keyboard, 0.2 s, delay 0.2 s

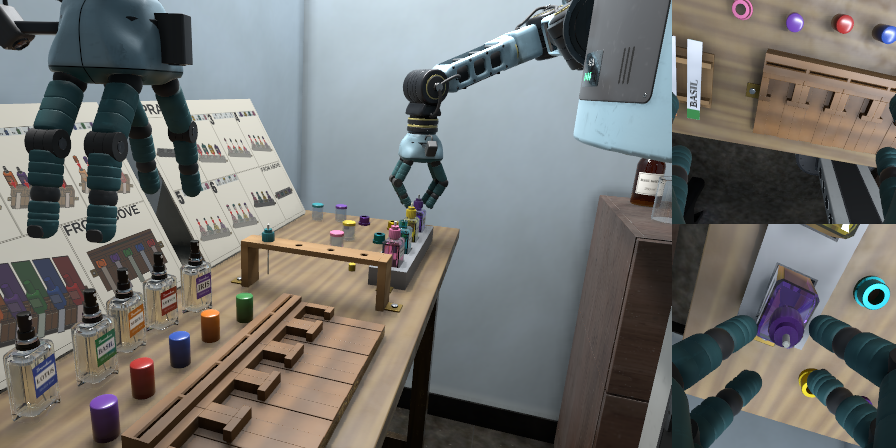R 172 215 983, 0 100 0, -100 0 -8, 28, tips 19 -22 131, 19 22 130, -19 22 131, -19 -22 131. L -146 82 351, 0 100 0, 13 0 99, 112, tips 19 66 131, 19 -66 131, -19 -66 131, -19 66 131. Base. Camera 301, 1 27 96, 100 -4 0

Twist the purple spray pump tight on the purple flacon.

R> x5 thumb 0 4 0 index 0 -5 0 middle 0 -5 0 ring 0 4 0
